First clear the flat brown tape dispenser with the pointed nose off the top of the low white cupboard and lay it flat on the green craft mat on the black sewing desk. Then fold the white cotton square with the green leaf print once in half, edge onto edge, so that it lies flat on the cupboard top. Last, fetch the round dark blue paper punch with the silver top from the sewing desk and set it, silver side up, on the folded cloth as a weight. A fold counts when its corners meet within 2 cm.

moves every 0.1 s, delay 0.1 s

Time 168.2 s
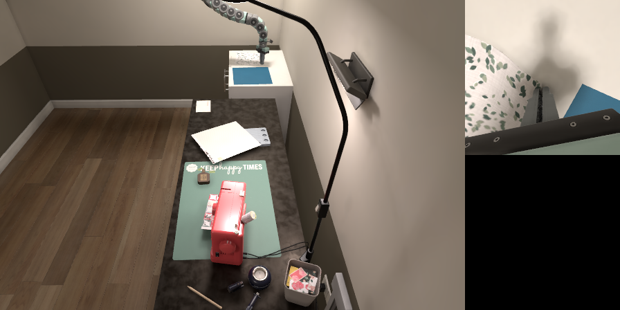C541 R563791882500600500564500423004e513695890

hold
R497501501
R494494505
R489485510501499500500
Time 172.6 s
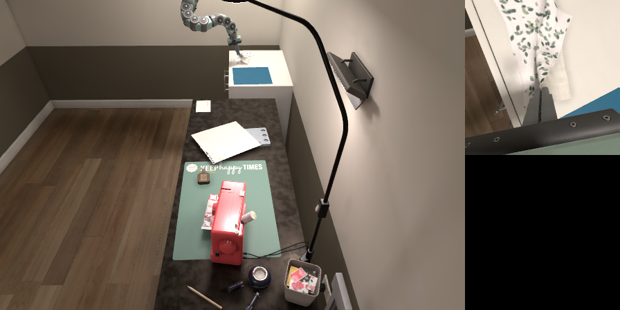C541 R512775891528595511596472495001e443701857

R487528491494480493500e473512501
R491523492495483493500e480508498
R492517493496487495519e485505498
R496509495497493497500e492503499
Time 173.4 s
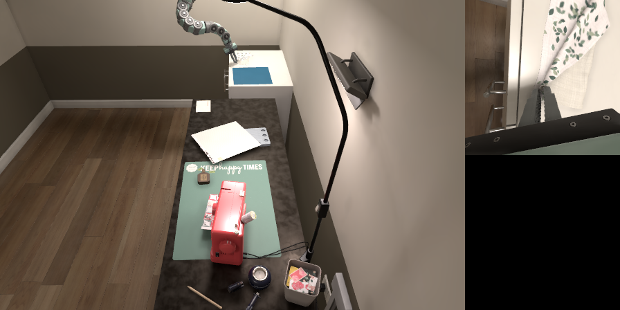C541 R506789886535593513587463531013e431706857

R500498501
R499491501
R499484500e495496503
R499482499e492500508
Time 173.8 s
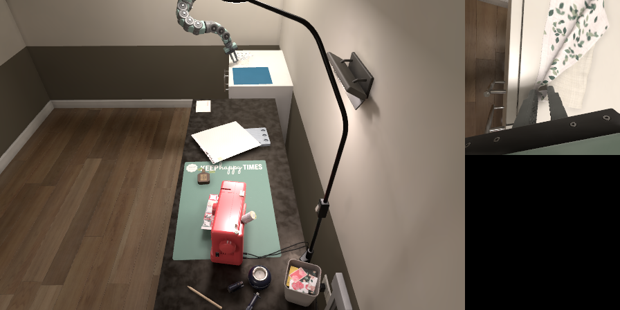C541 R506787887535593513587463531020e431706857

R500483500e495499506
R500490500
hold
R499501500
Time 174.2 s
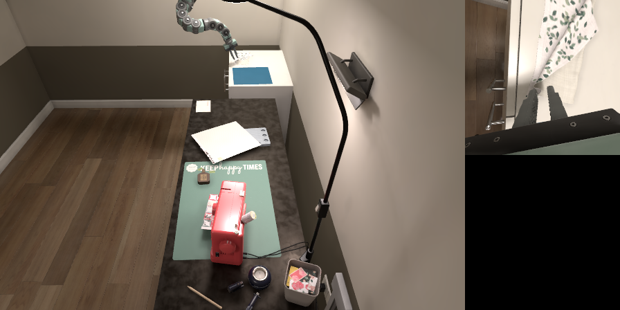C541 R506780887535593513587463531020e429705859

hold
hold
R505502501500500500486
R511505503
R514505503
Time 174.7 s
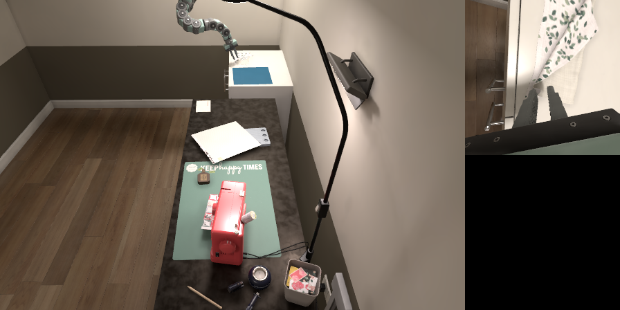C541 R508781887535593513587463531020e429705859

R513505504
R512506503
R510508503
R504513500
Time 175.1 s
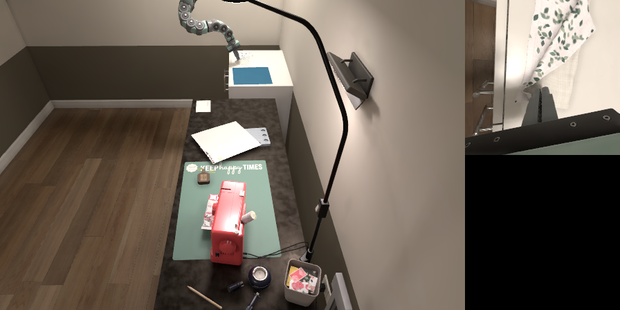C541 R513784888535593513587463531002e435708859

R497516498
R489512495
R484506494
R480503493
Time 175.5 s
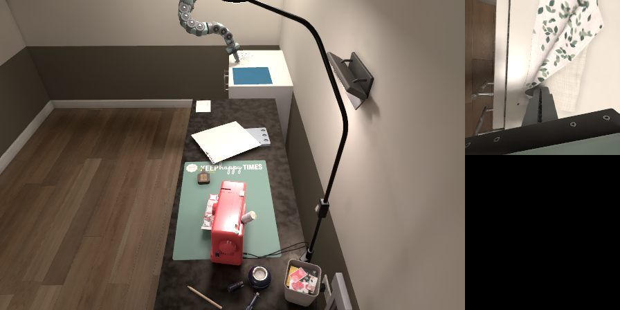C541 R511789887535593513587463531002e435710859

R480501493
R481500493
R482500492
R481500492e478496502
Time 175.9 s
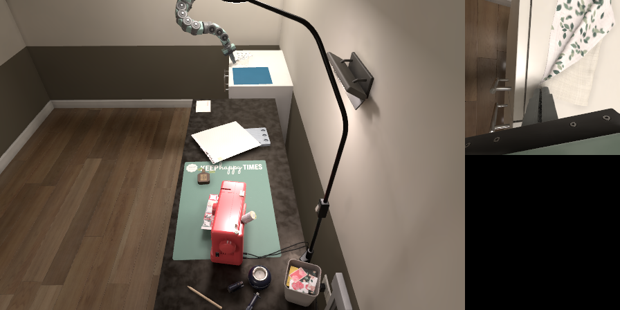C541 R503789884535593513587463531002e427707857

R481499492e477501508
R487489495e480499511
R496477498e489496512
R509469506e502496510
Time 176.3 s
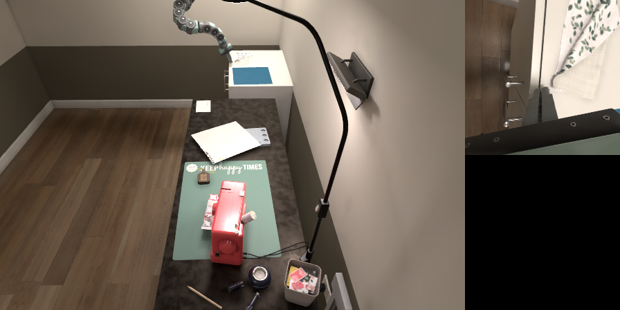C541 R496786881535593513588463531002e418706860

R519467514e518497505
R531471522e534499500
R538476527500500501505e546503501
R541480530500502503500e557507507
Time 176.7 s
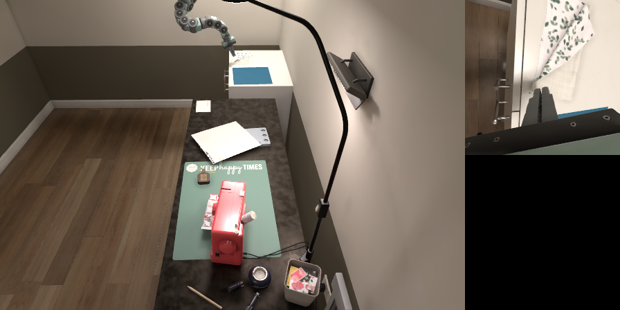C541 R505774888535593513587463531002e424704862

R540481531499504505509e565505512
R539482530498506509500e578495511
R537483531497508512514e587482510
R538482530497509514500e590474515
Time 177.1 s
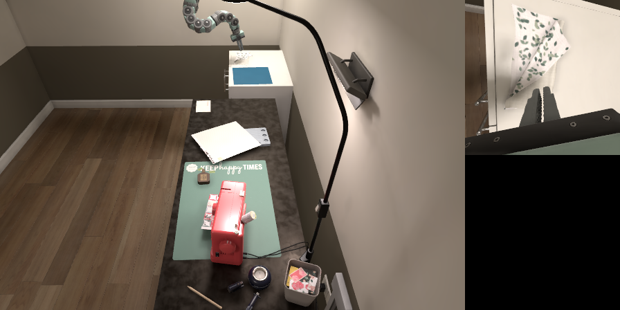C541 R521767900527596509592472526011e450705866

R537482530497510514506e586470523
R534483529497509514500e577467528
R531484526496508512500e564467532
R526486521497507509500e547472530
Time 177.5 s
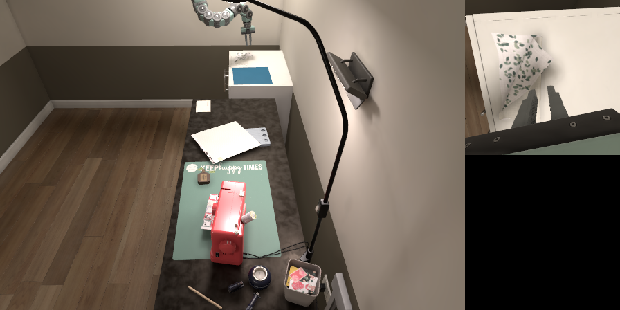C541 R536760913508600503599492514022e485694874

R518490515498505506500e531480525
R508495507499503503500e515489514
R503498502499501501503
R500500499
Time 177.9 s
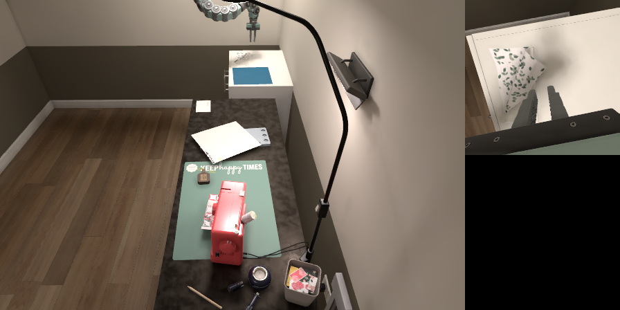C541 R543756918499600501600501507022e500685884

hold
hold
hold
hold
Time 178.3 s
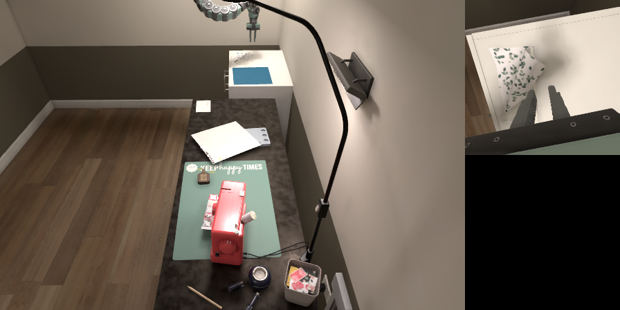C541 R543756918500600500600500508025e500685884

hold
R500512503500502500497
R501527507500504500500
R501540512500506499500
R502547514500508498500
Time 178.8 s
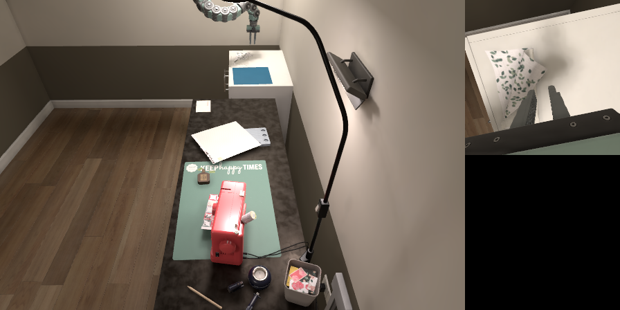C541 R543764920498600500600502504024e500688887

R501548514500508498500
R501544512500507498500
R501535506499504498500
R500528503499502498500
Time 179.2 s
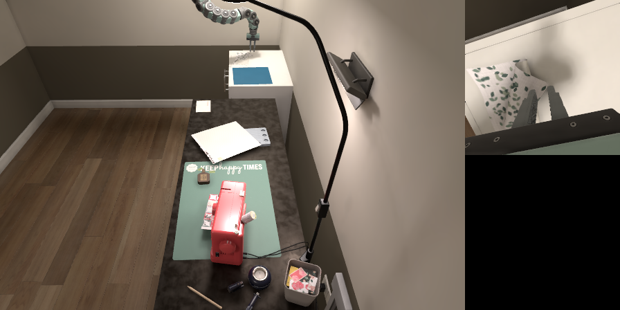C541 R543783926499600501600501494022e498698896

R501522500
R500519499
R500511500
hold
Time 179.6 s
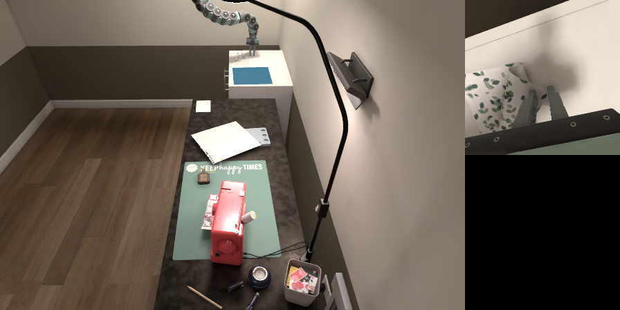C541 R543791926500600500600500493022e497703900

hold
hold
R500502500500500500490
R500503500500500500490
R500503500500500500490
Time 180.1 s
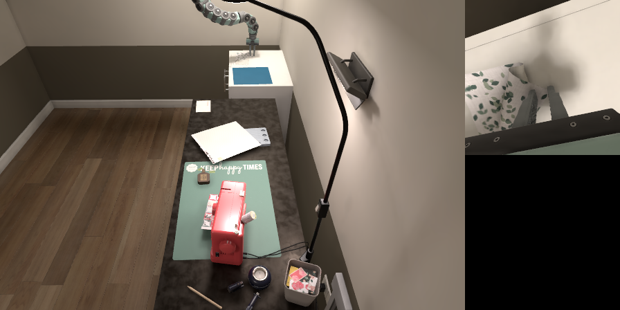C541 R543791926500600500600500493022e497703900

hold
hold
R499503499500500499493
R499503499500500499494
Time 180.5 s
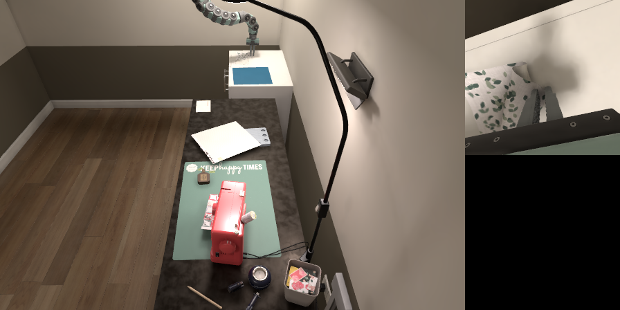C541 R544791926500600500600500493012e497703901

R499503499500501500494
R499503499500501500494
hold
R500503498499500499495
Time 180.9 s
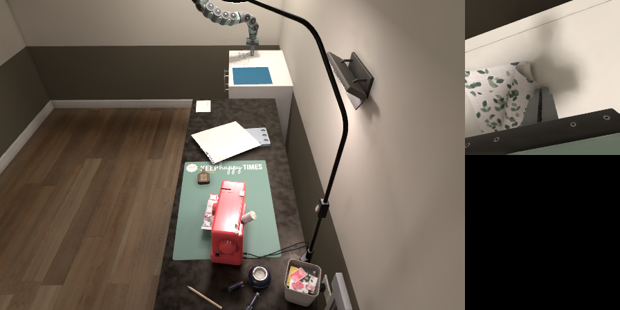C541 R543791926500600500600500492002e497703900

R499501498
R497492496500505499500
R495482493500510499500
R492474491499514499500
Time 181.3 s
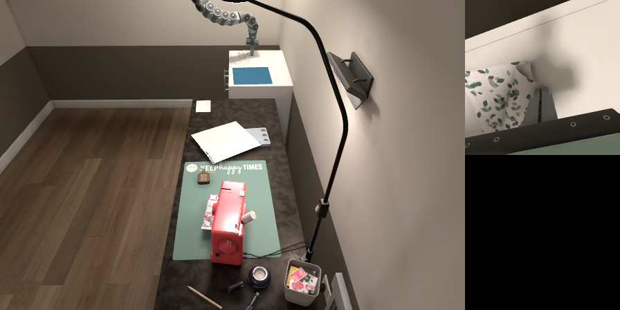C541 R543790926501600500599499490002e496703899

R491472493499515499500e498486483
R494482495499510500500e500489489
R498493497
hold
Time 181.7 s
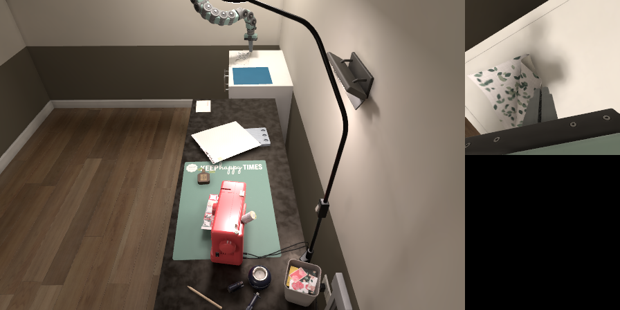C541 R540780923504600498596496473002e494699891

R500500500
hold
hold
hold
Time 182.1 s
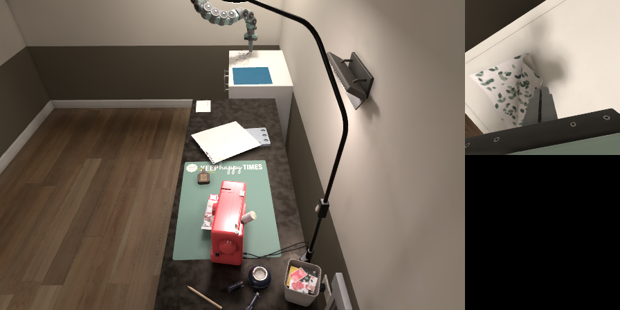C541 R540780923503600498596497472002e494699892

R495489499499506499500
R488479499498513498500
R479473500498517496500
R473473503497520496500e489486490
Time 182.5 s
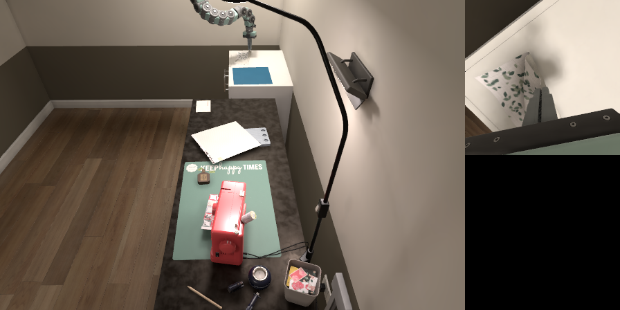C541 R537774923506600496592493461002e493697890

R470478510497522495500e491486498
R470485518497522495500e493490509
R470499524497522494500e490503520
R474510528497521492500e491509529
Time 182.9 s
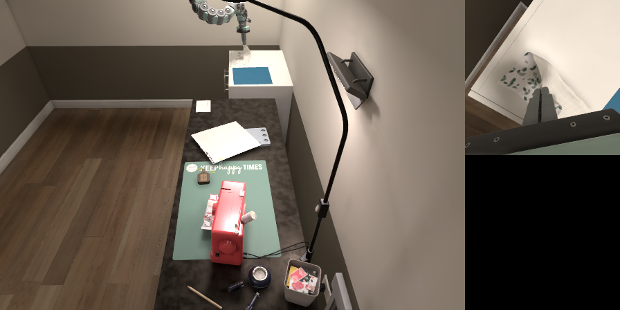C541 R524766928513599489575483436002e488692888

R478521527497520492500e492512532
R484525523497518492500e490516531
R488524517498515493500e491514524
R490519511499510494500e494508516
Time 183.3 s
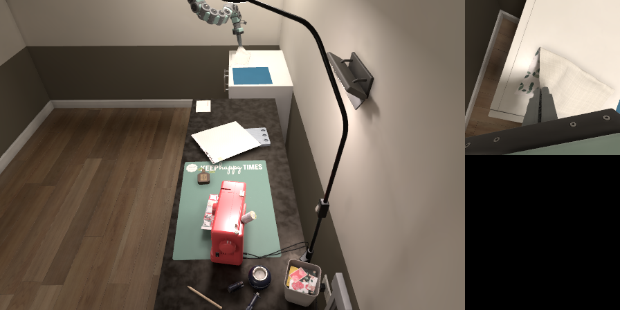C541 R516775938519596480552473419002e484698901

R496511505500505496500e498502507
hold
hold
R500499500500500500500
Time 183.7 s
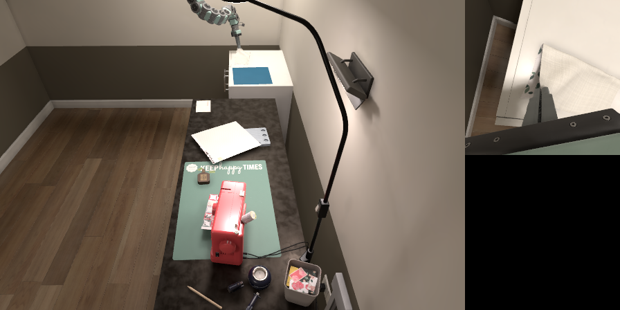C541 R514779940522595478545470416002e482700905

hold
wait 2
R496510503500504497500
R491520506499508495500
R489524508499510494500
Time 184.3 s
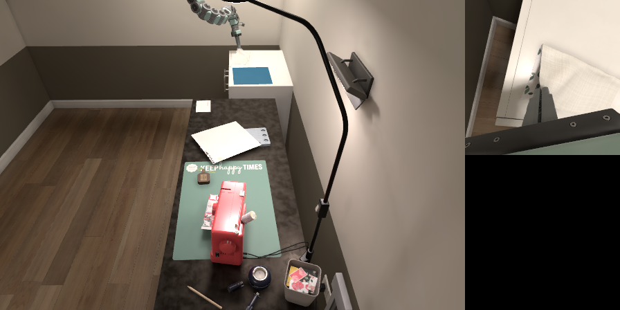C541 R514780940523595477543469415002e482701906

R493520507499508495518
R496512503499505497500
R498504502
hold
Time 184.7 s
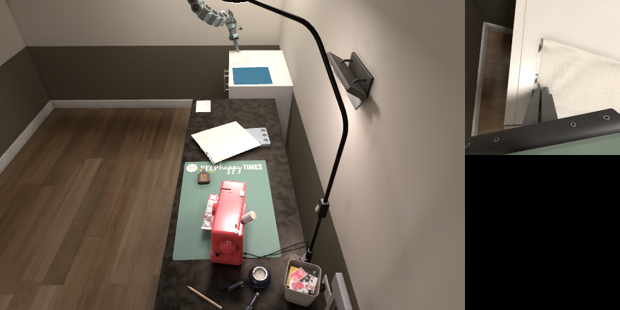C541 R511789943526593473531465411002e477707912

hold
hold
R500499500
R500491500
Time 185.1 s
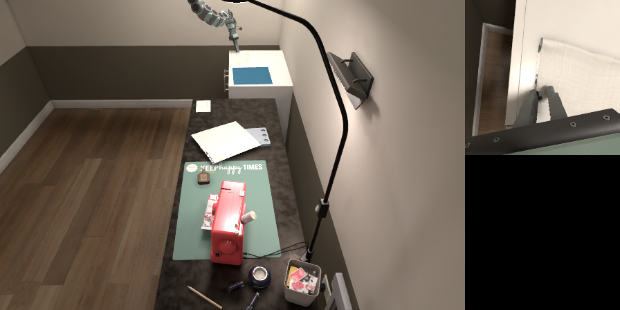C541 R511789943526593473530465411020e477707912

R499483499e506488496
R499481500e509483496
R499484499500500500500e508486497
R499490500
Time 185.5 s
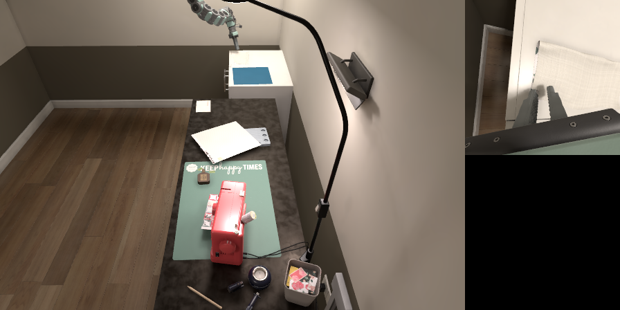C541 R510783943527593473531465411020e479703911

R499497500
hold
hold
hold
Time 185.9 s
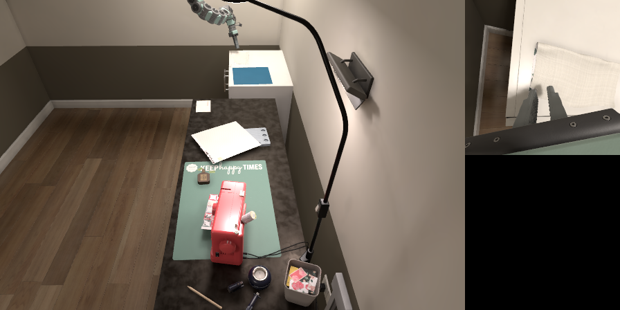C541 R510781943527593473531466411020e480701910

R504503497500500500487
R508506493
R510507491
R510507493
R506511496
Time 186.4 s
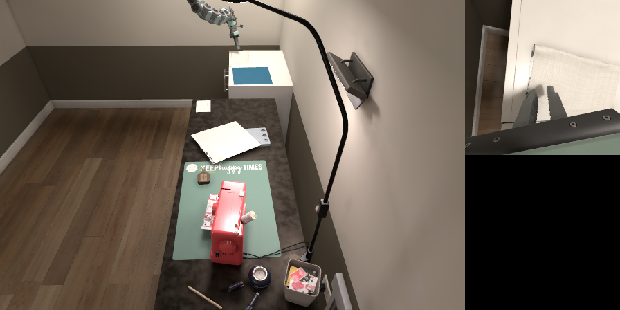C541 R513783941526593473531466411020e481702909

R501515499
R494514505
R491510511
R488506514
